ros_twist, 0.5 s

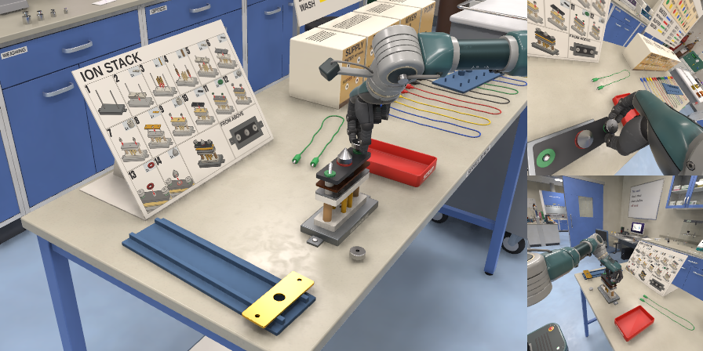R 438 -428 145, 1 1 -100, 52 -85 -1, 26, tips 14 24 124, 23 65 126, 7 66 126, -10 43 56, -22 42 51. Base. Camera 167 529 636, 38 -78 -50, -90 -44 0

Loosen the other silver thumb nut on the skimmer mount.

twist: {linear: {x: -0.001, y: -0.001, z: -0.002}, angular: {x: 0.01, y: 0.00, z: -2.22}}
gripper: {position: 0.030}
thumb: {thumb_x: 0.002, thumb_y: 0.005, thumb_z: 0.000}
index: {index_x: 0.000, index_y: 0.005, index_z: 0.000}
middle: {middle_x: 0.000, middle_y: 0.000, middle_z: 0.000}
ring: {ring_x: 0.000, ring_y: -0.003, ring_z: 0.015}
little: {little_x: 0.002, little_y: -0.008, little_z: 0.010}
cmd_vel: {linear: {x: 0.000, y: 0.000}, angular: {z: 0.000}}
